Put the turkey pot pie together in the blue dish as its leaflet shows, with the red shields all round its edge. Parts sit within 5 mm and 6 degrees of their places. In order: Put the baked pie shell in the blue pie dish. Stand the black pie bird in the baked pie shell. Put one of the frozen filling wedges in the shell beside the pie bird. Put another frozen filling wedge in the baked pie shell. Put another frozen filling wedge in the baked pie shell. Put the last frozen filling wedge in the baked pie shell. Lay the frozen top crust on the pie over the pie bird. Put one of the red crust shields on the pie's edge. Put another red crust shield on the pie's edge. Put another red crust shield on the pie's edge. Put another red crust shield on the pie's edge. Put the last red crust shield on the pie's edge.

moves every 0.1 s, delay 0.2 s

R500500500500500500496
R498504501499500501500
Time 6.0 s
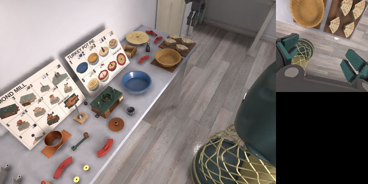C549 R593662550500600500555500583112e677556480

R496510502498500501492
R493517504497500502500
R490523506496500503490
R488529508494500504500
R485535510493500505489
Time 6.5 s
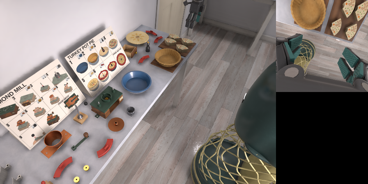C549 R590669552497600495555505583089e675558487

R484539511492500506500
R484541510492500506489
R484541510492500506500
R484541511492500506491
R484540511492500506500
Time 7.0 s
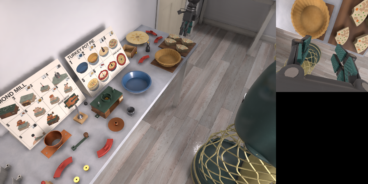C549 R581690558488597481554523581066e671569510

R485538511493500506494
R486534509493500506500
R488529507494500505500
R491522505496500504497
R493515504497501503500
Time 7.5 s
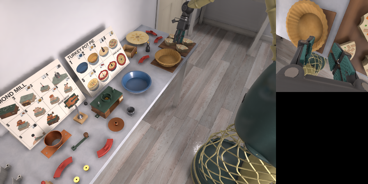C549 R573710563479592467551539577048e668585532

R497508502
R499503500
hold
hold
hold
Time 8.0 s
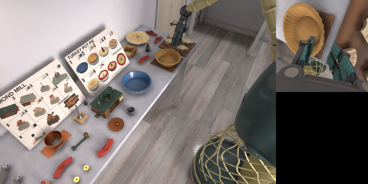C549 R572715565477591465551542575045e667589536

R500500500
R500501499500500500503
R498505498500500500503
R497510496500499500492
R496515494
R495518493500500500488
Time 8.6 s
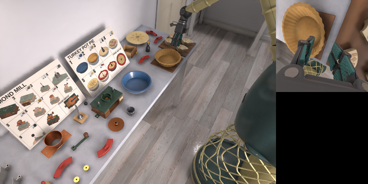C549 R571717564477591465550542576048e666590537

R495518493
R495517493
R496513494
R497509496
hold
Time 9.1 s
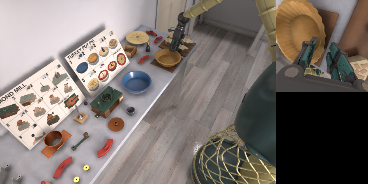C549 R568726560477591465550542576036e662594539

R500501499500500500503
R500500499500500500464
hold
hold
hold
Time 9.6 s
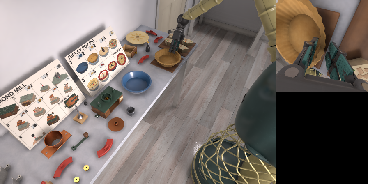C549 R568727560477591465550542576015e661595539

hold
hold
R499496500
R499491499
R499486498
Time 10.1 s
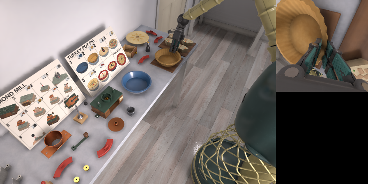C549 R568727560477590464550543575014e662595540

R499484498
R498481498
R498480497
R498481497
R499484498
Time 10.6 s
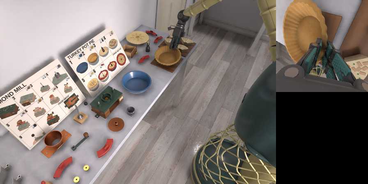C549 R567718559477591465550542576013e663590535

R499487499
R499491499
R499494499
hold
hold
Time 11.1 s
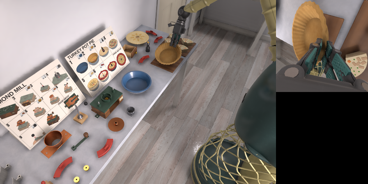C549 R567712558477591465550542576012e664587533

hold
R499496498498500502500
R497492496496500503500
R497488496494500504500
R495487495493500505500
R493487492493500505500
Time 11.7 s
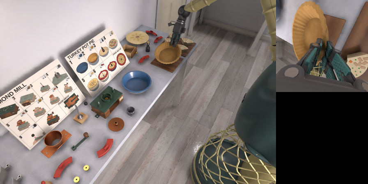C549 R566710557475589462549546574012e668588535

R489488488493500504500
R485492483495500503500
R480496479497500502500
R477500475498500502500
R474501472
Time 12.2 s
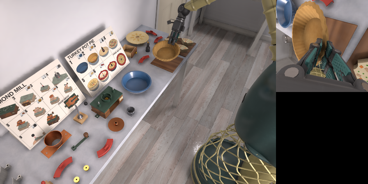C549 R560705551469582453546557569012e669590538

R474502471498501501500
R473502470498500502500e479502491
R473502471498500502500
R472502471498500501500
R472502471498500502500
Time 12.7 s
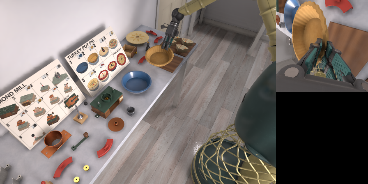C549 R546706536467580450544559567012e658591533

R473502471498500502500
R474502471498500502500
R473502471498500502500
R473502471
R474502472498500501500
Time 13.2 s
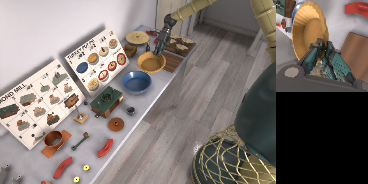C549 R531707520466578448543562565012e646594529

R476502473
R478502475
R479501477
R482502479499501501500
R485502481
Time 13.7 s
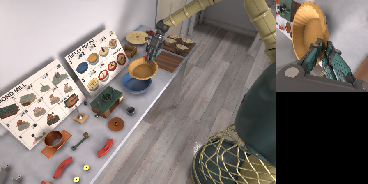C549 R517709505465577447543564564012e635597522

R487501484
R490500488
R493500491
R496500495
hold
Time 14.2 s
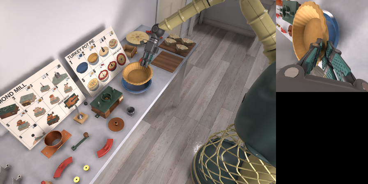C549 R510710496464577447543564564012e630599519

hold
hold
R500504500
R500510500
R500515500
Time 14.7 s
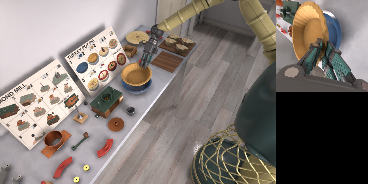C549 R509711495464577447543564564012e629599519

R500516501
R500515500
R500513500
R500511500
R500508500
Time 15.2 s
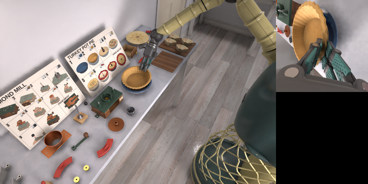C549 R509719495464577447543564563012e627604521

hold
hold
hold
R501500500
hold
hold
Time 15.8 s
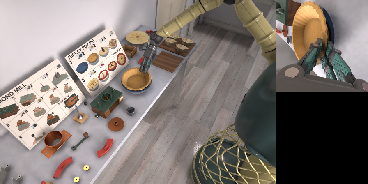C549 R509722495464577447543564564012e626605522

hold
R500499499500499501508
R500499498500499500514
R500498498500500500503
R500497499500500500493
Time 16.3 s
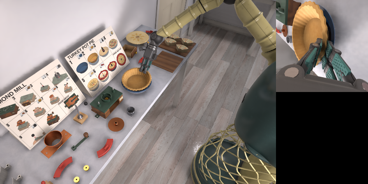C549 R509722495465577446542564564027e626605522

R499497499
R499497499
R500495499500500500514
R502493501500500500513
R503493503
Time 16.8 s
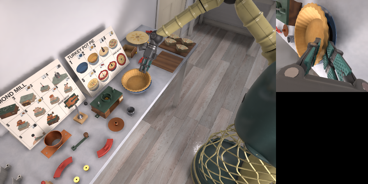C549 R509720495465577446542564564039e626605521

R503493504
R504492505500500500504
R505489507500500500508
R506487509
R506487509
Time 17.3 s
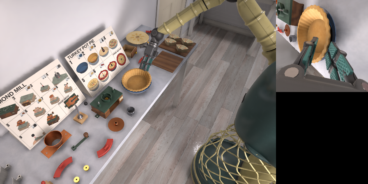C549 R511715498465577446542564564041e630602522

R504492505
hold
R500500500
hold
hold
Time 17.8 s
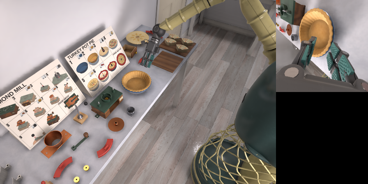C549 R513712500465577446542564564040e632600522

hold
hold
R499499499
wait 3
R501499507501500499504
R502498514503500498503
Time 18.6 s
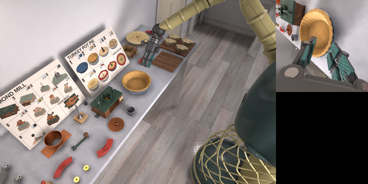C549 R513712500465577446542564564040e632600522

R502496521505500497500
R502495525506500496503e494492485
R503494532508500495500
R503494538510500494503
R504494541510500493500
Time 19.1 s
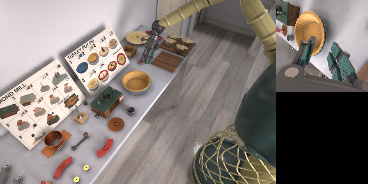C549 R514710511469582452545557569046e630597517

R504494543510501492500
R504495543511501493500
R504497543511500493505
R504498544511500493500
R503499544510500493500
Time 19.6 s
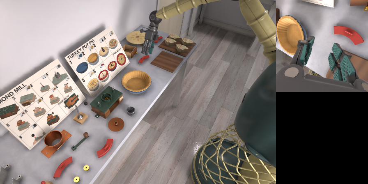C549 R516707534479593469552537577053e625597511

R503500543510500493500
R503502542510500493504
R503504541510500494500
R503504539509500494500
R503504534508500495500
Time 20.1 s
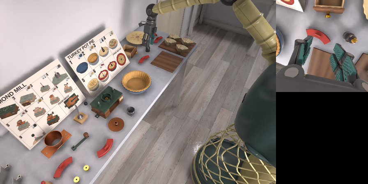C549 R517707558492599487555516582058e618604510

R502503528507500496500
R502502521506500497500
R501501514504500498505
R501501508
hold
